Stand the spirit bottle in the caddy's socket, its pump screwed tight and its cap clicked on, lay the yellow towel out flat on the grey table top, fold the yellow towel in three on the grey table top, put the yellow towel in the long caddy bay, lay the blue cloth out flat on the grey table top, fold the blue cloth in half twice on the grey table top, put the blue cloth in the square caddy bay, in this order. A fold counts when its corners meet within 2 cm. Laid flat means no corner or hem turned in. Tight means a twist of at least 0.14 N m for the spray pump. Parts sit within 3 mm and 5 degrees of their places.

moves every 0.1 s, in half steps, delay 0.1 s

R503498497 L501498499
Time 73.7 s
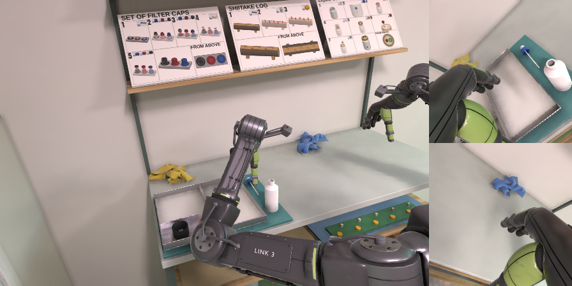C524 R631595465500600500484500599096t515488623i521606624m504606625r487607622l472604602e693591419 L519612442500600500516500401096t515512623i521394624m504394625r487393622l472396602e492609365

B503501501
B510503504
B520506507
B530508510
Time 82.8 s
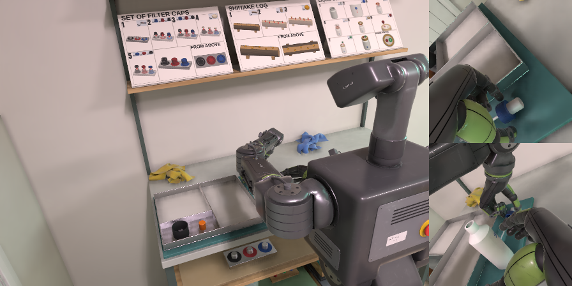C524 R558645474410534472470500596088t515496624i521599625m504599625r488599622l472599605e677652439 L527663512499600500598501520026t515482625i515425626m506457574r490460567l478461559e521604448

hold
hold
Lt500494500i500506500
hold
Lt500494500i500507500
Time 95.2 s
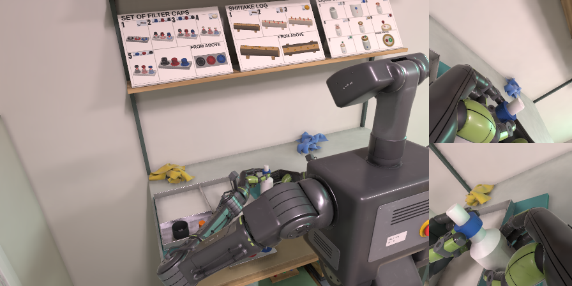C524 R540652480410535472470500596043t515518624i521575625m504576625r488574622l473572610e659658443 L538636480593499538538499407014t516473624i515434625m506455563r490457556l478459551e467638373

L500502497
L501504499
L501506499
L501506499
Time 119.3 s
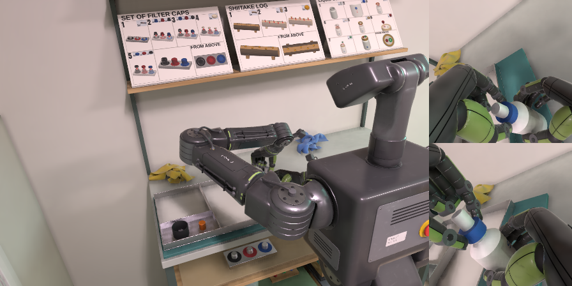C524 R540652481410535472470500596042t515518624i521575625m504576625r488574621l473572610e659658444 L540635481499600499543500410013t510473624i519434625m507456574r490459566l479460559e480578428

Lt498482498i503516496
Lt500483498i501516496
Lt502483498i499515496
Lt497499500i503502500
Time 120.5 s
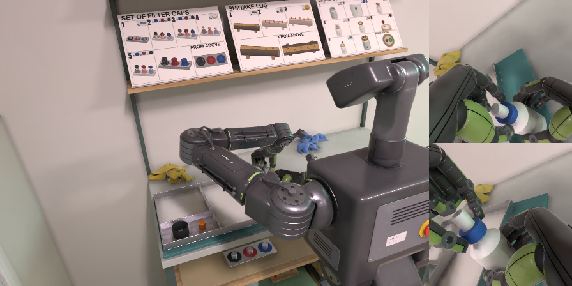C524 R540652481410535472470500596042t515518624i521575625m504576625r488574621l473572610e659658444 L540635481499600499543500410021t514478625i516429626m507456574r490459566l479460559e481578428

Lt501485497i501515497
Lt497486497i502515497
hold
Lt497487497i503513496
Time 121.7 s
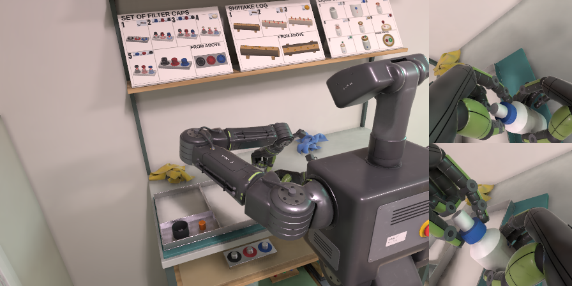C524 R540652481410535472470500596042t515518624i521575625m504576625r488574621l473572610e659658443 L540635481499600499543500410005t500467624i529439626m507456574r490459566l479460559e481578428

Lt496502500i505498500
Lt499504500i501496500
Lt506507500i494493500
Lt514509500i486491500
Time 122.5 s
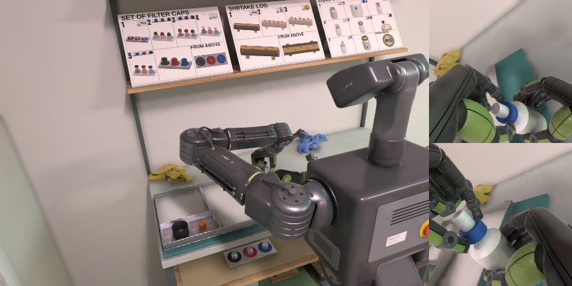C524 R540652481410535472470500596042t515518624i521575625m504576625r488574621l473572610e659658444 L540635481499600499543500410020t515477624i515429625m507456574r490459566l479460559e481578428

Lt501485497i502515497
Lt497487497i502513497
Lt497487497i503513497
Lt496486497i504514496
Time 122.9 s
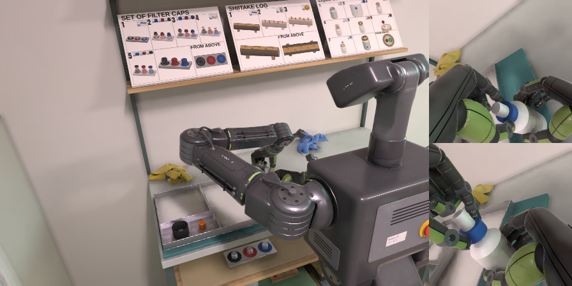C524 R540652481410535472470500596042t515518624i521575625m504576625r488574621l473572610e659658444 L540635481499600499543500410014t515474624i515433625m507456574r490459566l479460559e481578428

Lt496485497i505514496
Lt496484497i505515496
Lt497483497i504515496
Lt499483498i503516496
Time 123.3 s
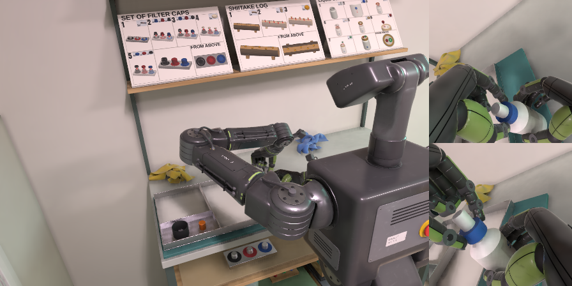C524 R540652481410535472470500596042t515518624i521575625m504576625r488574621l473572610e659658443 L540635481499600499543500410012t507472624i522435626m507456574r490459566l479460559e481578428

Lt500483498i501516496
Lt503483498i499515496
Lt496499500i503501500
Lt496503500i505498500
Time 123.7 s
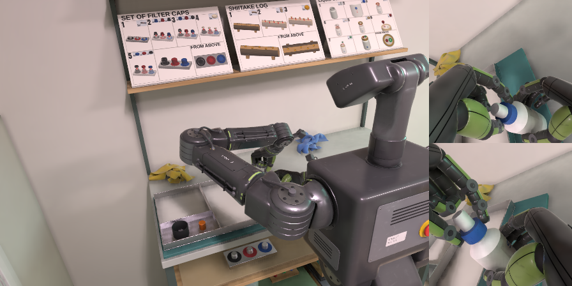C524 R540652481410535472470500596042t515518624i521575625m504576625r488574621l473572610e659658443 L540636481499600499543500410003t499466624i530440625m507456574r490459566l479460559e481578428

Lt497504500i503497500
Lt503507500i498494500
Lt511509500i489491500
Lt517508500i483492500
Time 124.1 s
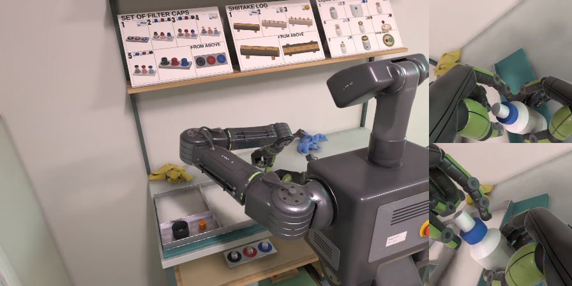C524 R540652481410535472470500596042t515518624i521575625m504576625r488574621l473572610e659658443 L540635481499600499543500410012t499472624i531435626m507456574r490459566l479460559e481578428

Lt516504500i486496500
Lt509498499i492503499
Lt504490498i499511498
Lt501485497i502515497
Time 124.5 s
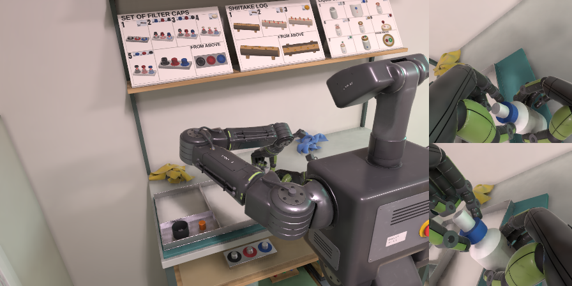C524 R540652481410535472470500596042t515518624i521575625m504576625r488574621l473572610e659658444 L540635481499600499543500410018t516476624i515431625m507456574r490459566l479460559e481578428

Lt497486498i502514498
Li502513497
Lt496487497i503513496
Lt497486497i505514496
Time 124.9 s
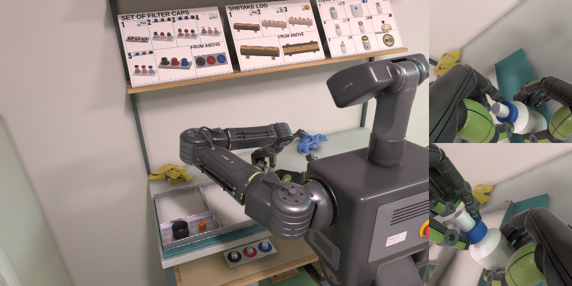C524 R540652481410535472470500596042t515518624i521575625m504576625r488574621l473572610e659658444 L540635481499600499543500410014t513474625i515434626m507456574r490459566l479460559e481578428

Lt496484497i505514496
Lt497483497i505515496
Lt498483498i503516496
Rt501522495r499497500 Lt500483498i502516496
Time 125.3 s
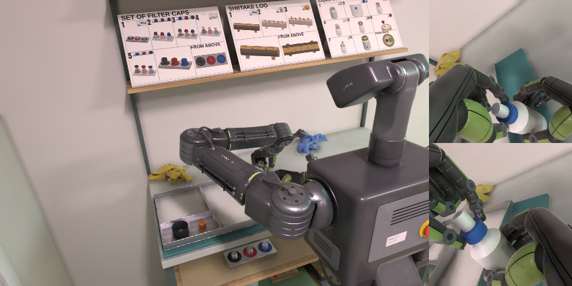C524 R540652481410535472470500596042t515518624i521575625m504576625r488574621l473572610e659658443 L540635481499600499543500410010t505471624i524435626m507456574r490459566l479460559e481578428

Lt502483498i500516496
Lt497498500i504503500
Lt496502500i504499500
Lt496504500i503498500
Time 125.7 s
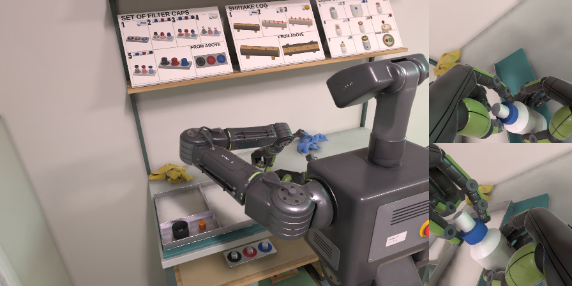C524 R540652481410535472470500596042t515518624i521575625m504576625r487575622l473572610e659658443 L540635481499600499543500410004t499467624i531439626m507456574r490459566l479460559e481578428

L500500497t500505500i500495500
Lt508508500i492492500
Lt516509500i485491500
Lt517507500i483494500
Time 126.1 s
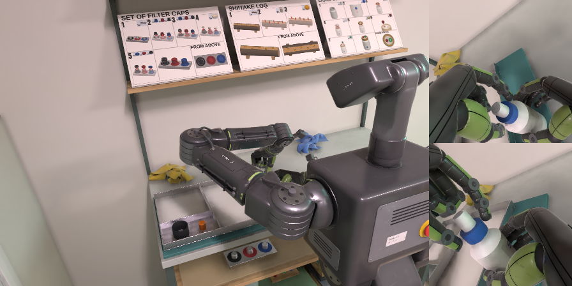C524 R540652481410535472470500596042t515518624i521575625m504576625r487575622l473572610e659658444 L540636481499600499543500410014t502473625i528432626m507456574r490459566l479460559e480578428

Lt512501500i490500500
Lt505493499i496508499
Lt502486497i501515497
Rt500522495r500496499 Lt501485497i502515497
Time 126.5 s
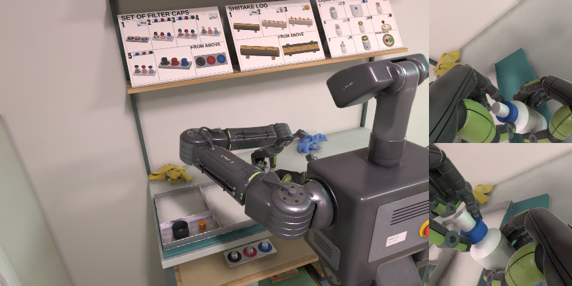C524 R540652481410535472470500596042t515518624i521575625m504576625r487575622l473572610e659658444 L540636481499600499543500410016t516475624i515432626m507456574r490459566l479460559e480578428

Lt497487498
Lt496487497i503513496
Lt496486497i504514496
Lt496485497i505514496
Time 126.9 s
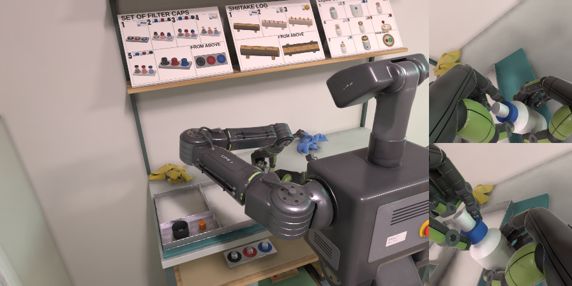C524 R540652481410535472470500596042t515518624i521575625m504576625r487574621l473572610e659658444 L540636481499600499543500410014t513473625i516433626m507456574r490459566l479460559e480578428

Lt496484497i505515496
Lt496483498i504516496
Lt498483498i503517496
Lt501483498
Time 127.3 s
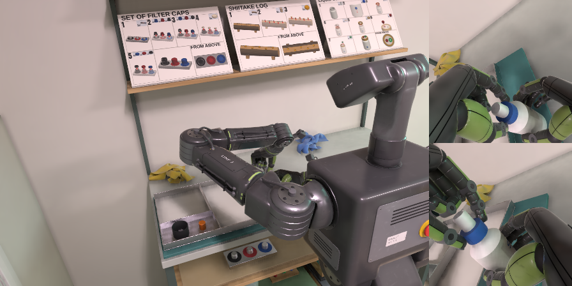C524 R540652480410535472470500596042t515518624i521575625m504576625r487574621l473572610e659658443 L540636481499600499543500410009t504470625i525436626m507456574r490459566l479460559e480578428

Lt503484498i498516496
Lt496500500i504501500
Lt494503500i505499500
Lt496504499i502497499
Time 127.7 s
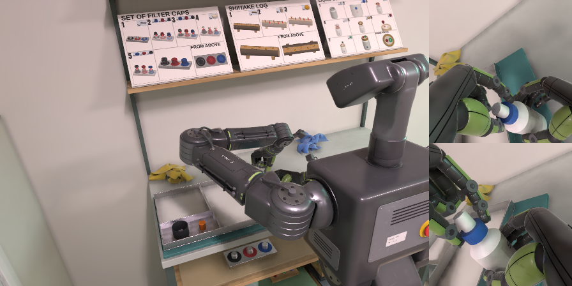C524 R540652480410535472471500596042t515518624i521575625m504576625r487574621l473572610e659658443 L540636481499600499543500410005t499467625i531438626m507456574r490459566l479460559e480578428

Lt504507500i495494500
Lt513509500i487491500
Lt518509500i483492500
Lt515504500i488497500
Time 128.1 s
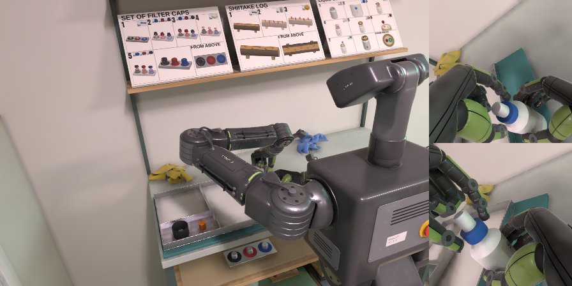C524 R540652481410535472470500596042t515518624i521575625m504576625r487574621l473572610e659658443 L540636481499600499543500410017t505475625i524430626m507456574r490459566l479460559e480578428

Lt508496499i494505499
Lt503488498i500513498
Lt501484497i502516497
Lt497487497
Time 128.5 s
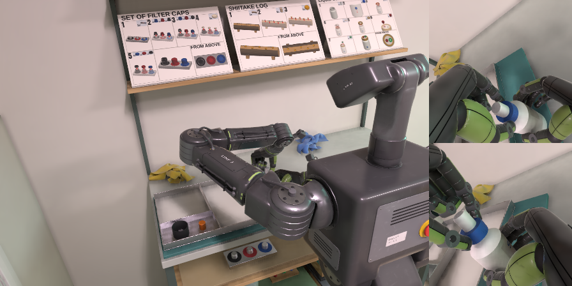C524 R540652481410535472470500596042t515518624i521575625m504576625r487574621l473572610e659658444 L540636481499600499543500410014t516474624i515433626m507456574r490459566l479460559e480578428

hold
Lt496487497i503513496
Lt495486497i504514496
Lt495485497i506515496
Rt498523495i499488498r501497499 L501498499t494483497i505515496
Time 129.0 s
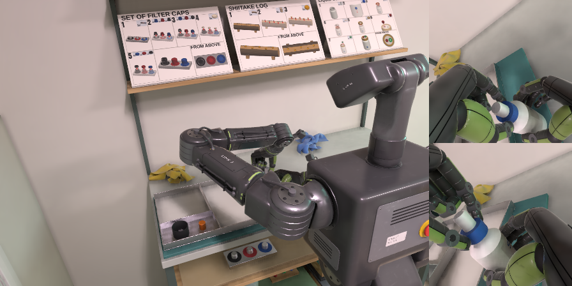C524 R540652481410535472471500596042t516518624i521575625m504576625r487574621l473572610e659658443 L540636481499600499543500410014t513473625i518434626m507456574r490459566l479460559e480578428

Lt494482498i504516496
Lt495482498i502517496
Lt497482497i500517496
Lt494499500i505502500
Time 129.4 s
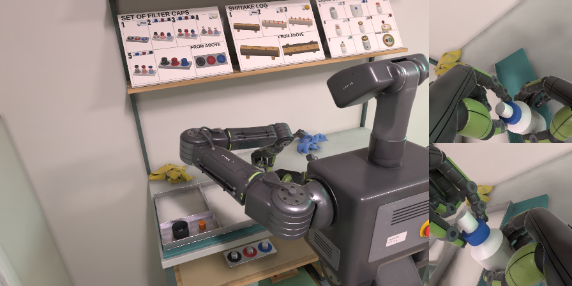C524 R541652481410534473471500596042t514517625i520573625m504576625r488574621l473572610e659658443 L539636481499600499543500410003t503465625i527439626m507456574r490459566l479460559e481578428

Lt493506500i505497500
Lt494508500i505496500
Lt500508500i499494500
Lt509510500i491492500
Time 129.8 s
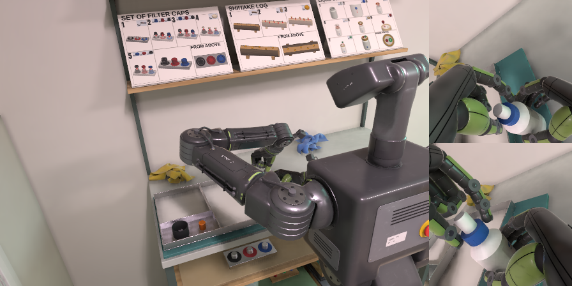C524 R540652480410534472470500596042t514517625i520574625m504576625r488574621l473572610e659658443 L540636481499600499543500410007t496469624i533437626m507456574r490459566l479460559e481578428

Rt501523495r500497500 Lt517509500i484492500
Lt517506500i485495500
Lt511499499i491501499
Lt505491499i498509499
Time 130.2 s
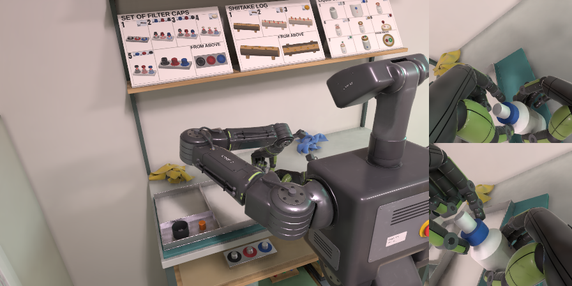C524 R540652481410534472470500596042t515517625i520574625m504576625r488574621l473572610e659658444 L540636481499600499543500410021t514478625i516429626m507456574r490459566l479460559e481578428

Lt501485497i501515497
Lt498486497i502514497
Lt497487497
Lt497487497i503512497
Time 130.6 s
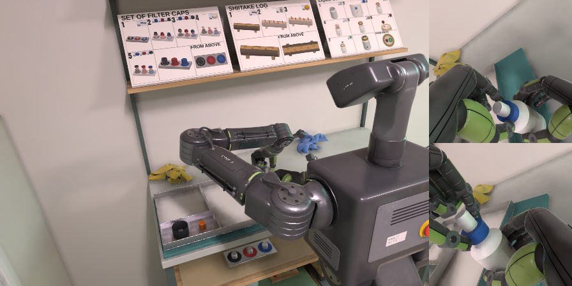C524 R540652481410535472470500596042t515518624i520574625m504576625r488574621l473572610e659658444 L540636481499600499543500410014t515474624i515434625m507456574r490459566l479460559e481578428

Lt496486497i504513497
Lt495485497i505514496
Lt494484497i505515496
Lt495483497i505515496
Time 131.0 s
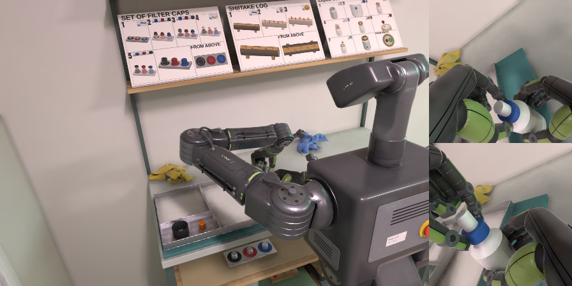C524 R540652481410535473471500596042t515518624i520574625m504576625r488574621l473572610e659658443 L540636481499600499543500410012t511472625i520434625m507456574r490459566l479460559e481578428

Lt498485498i503515496
Lt500488500i501513497
Lt493506502i505499501
Ri500492498m500495499 Lt491511501i506495501
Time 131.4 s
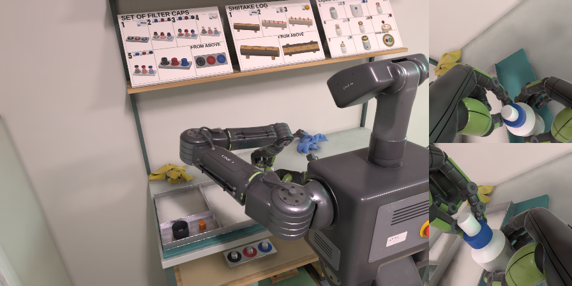C524 R541651480410534472470500596042t514516624i520572625m504575625r488574621l473572610e659658443 L539636481499600500543500410000t505456623i527444624m507456574r490459566l479460559e480578428

Lt492512501i507494501
Lt497508500i502495500
Lt506509500i494493500
Lt514509500i486492500
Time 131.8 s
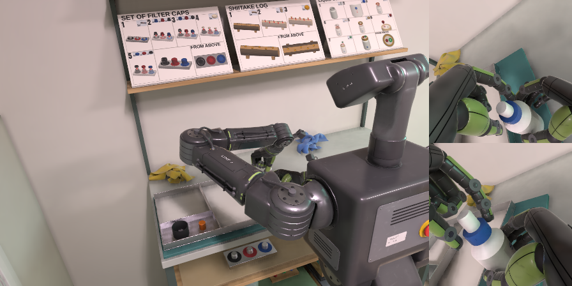C524 R540652481410534472470500596042t515518624i520574625m504576625r488574621l473572610e659658444 L540636481499600499543500410009t497470625i533436626m507456574r490459566l479460559e481578428

Ri500489498m500493499 Lt518508500i483493500
Lt513503500i488499500
Lt507494499i495506499
Lt502487498i500514498
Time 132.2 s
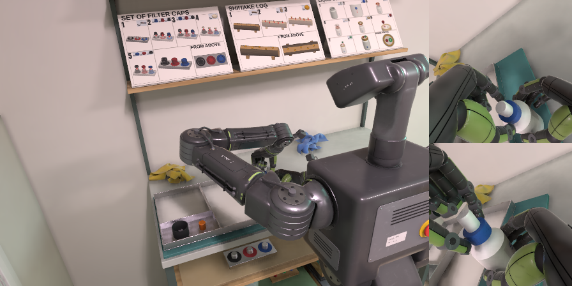C524 R540652480410534472470500596042t515518624i521574625m504576625r488575621l473572610e659658444 L540636481499600499543500410020t515478625i515429626m507456574r490459566l479460559e481578428

Lt501484497i502515497
Lt498488497
Li502511497
Lt498488497
Lt498488497
Li503511497
Lt497488497
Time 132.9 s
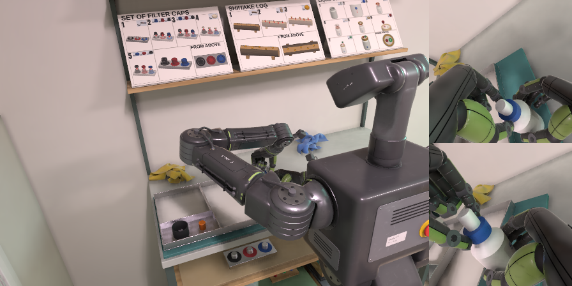C524 R540652481410534472470500596042t516518624i521574625m504576625r488574621l473572610e659658444 L540636481499600499543500410012t514473624i515435625m507456574r490459566l479460559e481578428

hold
Lt497488497
Li502510497
Lt503494499i501506498
Lt502503501i501498500
Lt501509501i501492500
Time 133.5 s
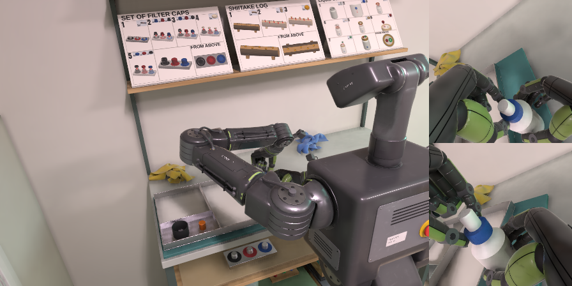C524 R540652481410534472471500596042t516518624i521574625m504576625r488574621l473572610e659658444 L540636481499600499543500410008t510469623i518437625m507456574r490459566l479460559e481578428

Rt498522495r501496499 Lt501509501i501492501
Lt502507500i499494500
Lt503503500i497498500
Lt503501500i496499500
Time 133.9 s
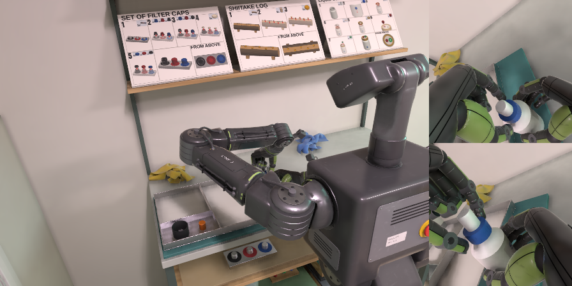C524 R540652480410534472470500596042t516518624i521574625m504576625r488574621l473572610e659658444 L540636481499600499543500410021t511478624i519429626m507456574r490459566l479460559e481578428

Lt499500500i501500500
Lt501500500i500499500
Lt502500500i499500500l500501500
hold
Rt499529492i499484497m500490498 Lt501502500i498498500
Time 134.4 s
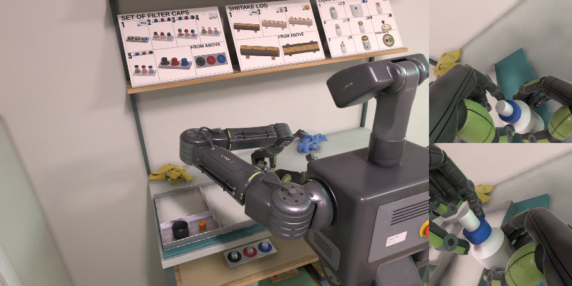C524 R540652480410534472470500596042t516518624i521574625m504576625r488574621l473572610e659658444 L540636481499600499543500410022t514479624i516428625m507456574r490459566l479460559e481578428

R499500499500500497500t499532491i499483496r500495499 L500500497
R497500497503500494500t499534489i499481495m500488497l500499500 L499500496t500503500i500498500
R497500497504500493500i500481495
R497502497504500493500m501488497 L499498496i500499500
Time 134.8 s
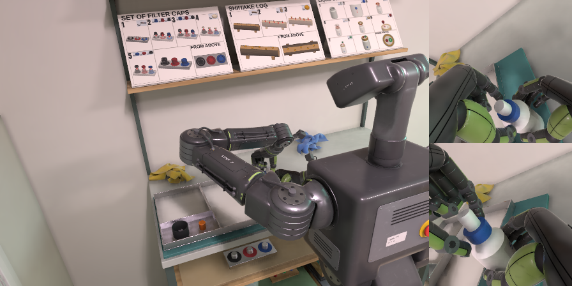C524 R540652480411536472470500595041t516519624i520574625m504576625r488574621l473572610e658658444 L540636480499600499543500410025t515480624i515426625m507456574r490459566l479461559e480578428

R497502497503500492500 L500498494i500499500
R496500496503500492500 L500498494t500501500i500499500
R496500496503500494500 Li500499500
R497500497501500496500 L499498496
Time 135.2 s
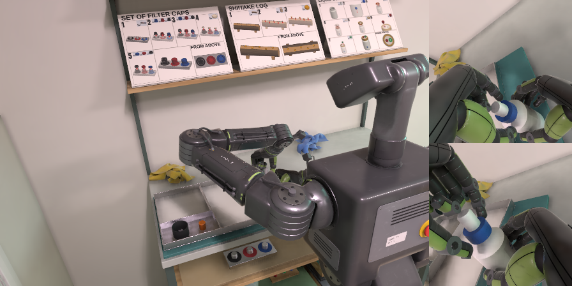C524 R539652480413542473470499595041t516519624i521574625m505576625r488574621l472571610e657658445 L539636480499600499543500410027t515482624i515425625m507456574r490459566l479461559e480578427

hold
hold
hold
Lt500498500i500501500
L500500500t501490499i501510499m499500499r500500499l500500499
